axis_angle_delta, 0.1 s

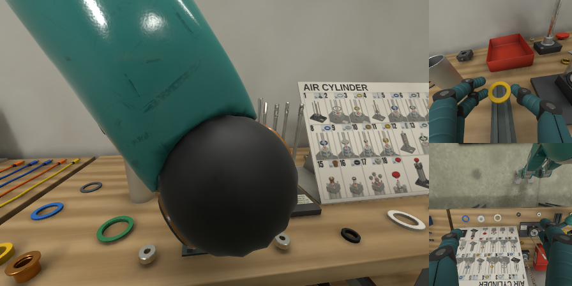R 309 -392 356, 0 0 -100, 0 100 0, 126, tips 0 -75 146, 12 74 147, -12 74 147. L 488 -32 83, 88 1 -47, -11 -97 -22, 38, tips 0 25 146, 12 -33 146, -12 -27 149. Base. Head -9 17. Camera 200 -14 240, 94 -14 -30, -15 -99 0

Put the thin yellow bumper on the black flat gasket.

right position: 0.0 0.0 0.0
left position: 0.0 -0.6 2.8; rotation: 0.00 0.00 1.00 0.5; gripper: 2.3; thumb: 0.0 -0.3 -0.1; index: 0.0 0.0 0.0; middle: 0.0 0.3 -0.1
base: 0.0 0.0 0.0
head: -0.1 0.0
